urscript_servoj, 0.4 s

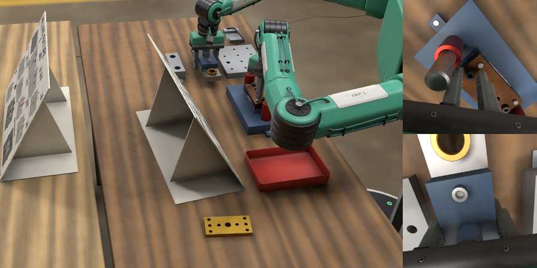R joints 90 26 -96 76 -89 84 -64, 701 -142 28, 0 0 -100, 92 39 1, 56. L joints 87 35 -82 117 90 -96 -37, 489 100 88, 1 0 -100, 88 -48 1, 20. Torso joints 534. Camera 508 1461 958, 9 -79 -61, -99 -16 5
servoj([1.5778, 0.4579, -1.6677, 1.3195, -1.5475, 1.4718, -1.1145]) # right
rq_move(125) # right
servoj([1.5189, 0.6080, -1.4376, 2.0432, 1.5666, -1.6770, -0.6415]) # left
rq_move(210) # left
set_torso([0.534])

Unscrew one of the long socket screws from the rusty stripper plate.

servoj([1.5867, 0.4607, -1.6632, 1.3261, -1.5430, 1.4809, -1.1111]) # right
rq_move(149) # right
servoj([1.5163, 0.6091, -1.4347, 2.0422, 1.5690, -1.6778, -1.5338]) # left
